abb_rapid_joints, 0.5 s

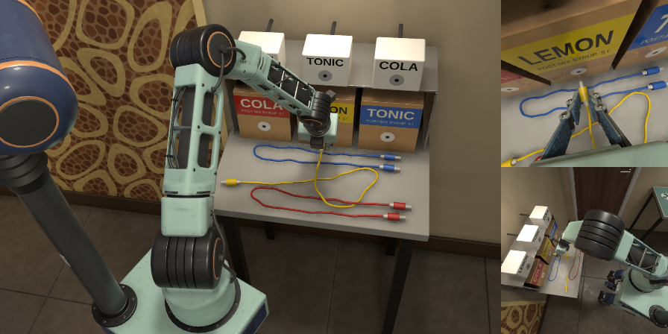R joints -30 49 -34 108 91 30 -95, 617 75 896, 41 17 -89, 40 -92 0, 19. Torso joints 418. Base. Camera -242 -425 1960, 49 44 -75, 58 -81 -10
MoveAbsJ [-29.8,48.7,-34.1,107.6,90.7,29.8,-94.9], vmax, fine, tool0;
g_MoveTo 18.8;
Set_torso [418.1];
Set_base [0.0,0.0,0.0];

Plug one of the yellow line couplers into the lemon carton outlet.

MoveAbsJ [-29.9,49.9,-34.1,105.1,88.6,29.8,-91.2], vmax, fine, tool0;
g_MoveTo 0.0;
Set_base [0.0,0.1,0.0];
